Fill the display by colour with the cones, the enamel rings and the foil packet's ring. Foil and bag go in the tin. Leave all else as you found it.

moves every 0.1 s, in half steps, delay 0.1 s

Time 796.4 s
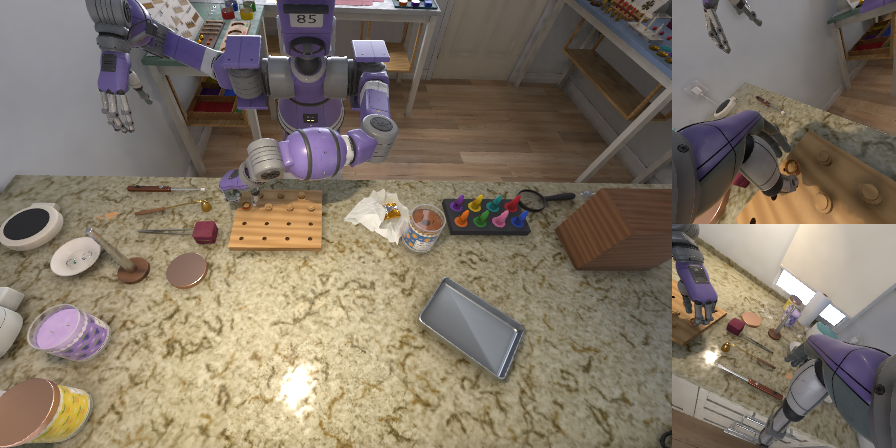C555 R376624423500600499493499400096t515488623i521606624m504606625r487607622e363616508 L443662385500600500594500467031t515476624i524431626m506430625r490460566e529625407

L500512500t500492500i500507500m500505500
L501506502t500501500i500502500m500501500
Lt500497499i499503499m500501499r500500499
Lt501492497i498505498m500504498r500500497
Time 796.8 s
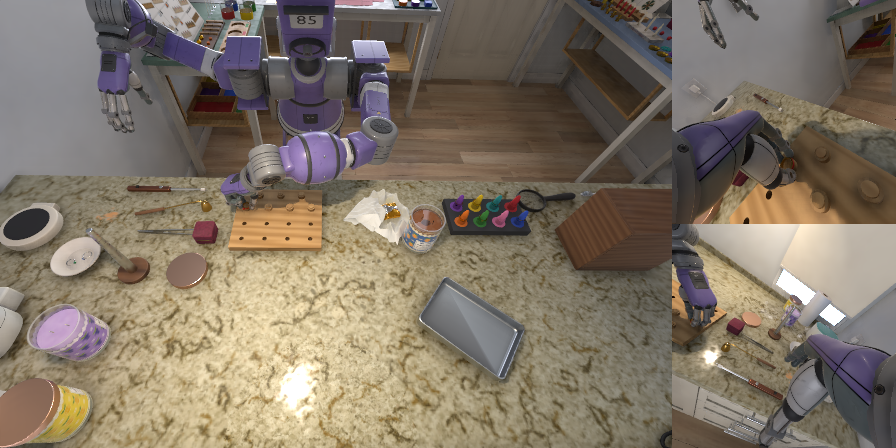C555 R376624423500600499493499400096t515488623i521606624m504606625r487607622e363616508 L443665385500600500594500467016t515470625i525439626m506439626r490460566e529626406

Lt501489497m500505498
Lt501490497i499505498m500504498r500500497
Lt501489497i499507498m500506498r500500497
hold
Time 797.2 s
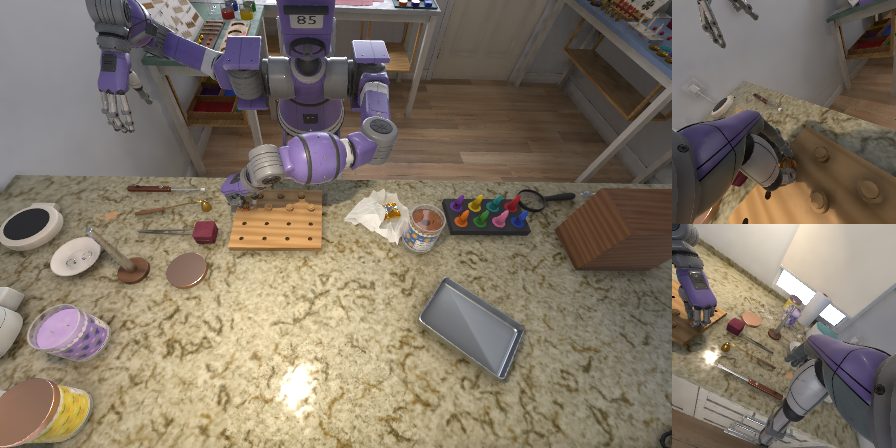C555 R376624423500600499493499400096t515488623i521606624m504606625r487607622e363616508 L443665385500600500594500467015t515469624i524440626m506439625r490460563e529626406

Lr500500497
Li499507498r500500497
L502498499
L502482499r500499497
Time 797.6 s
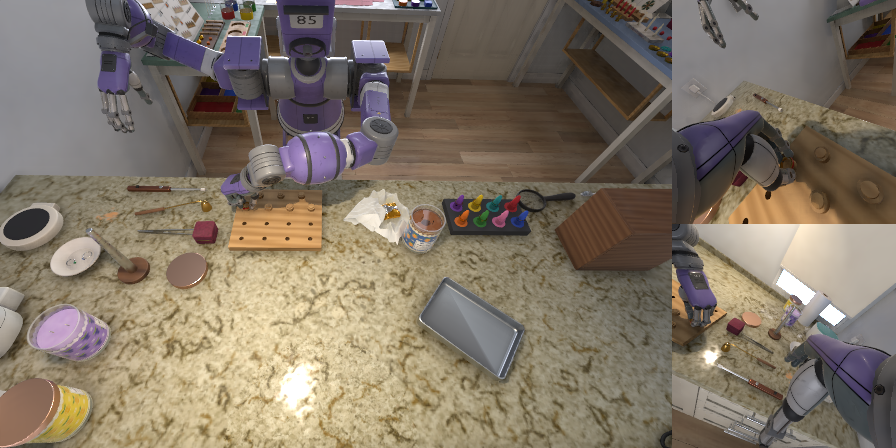C555 R376624423500600499493499400096t515488623i521606624m504606625r487607622e363616508 L443665385500600500594500467014t515469624i524440626m506440625r490460560e529626406

L507462501
L529446507500494500500
L557444513500488500500r500499499
L593450521500484500500e601472512
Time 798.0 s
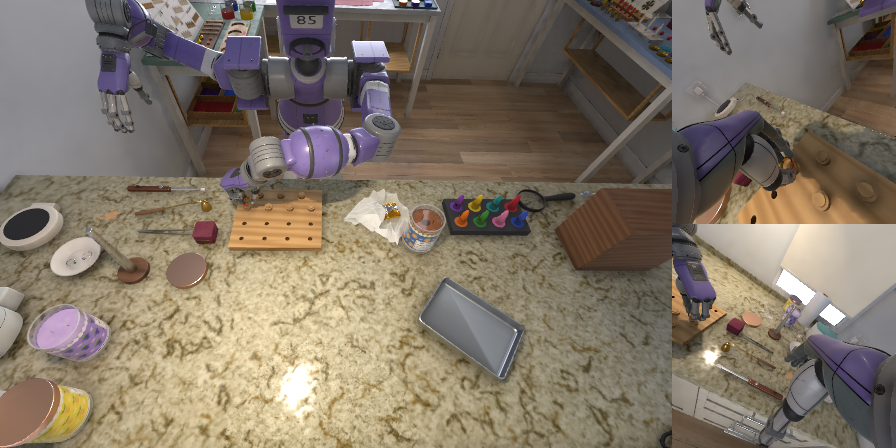C555 R376624423500600499493499400096t515488623i521606624m504606625r487607622e363616508 L445659385500600500595500469014t515469624i524441626m506440625r490459557e532623407

L616464526500482500500e627476525
L631472530502478499500e639486539
L634476530502476499500e631492550
L637482527502476499500e630500565
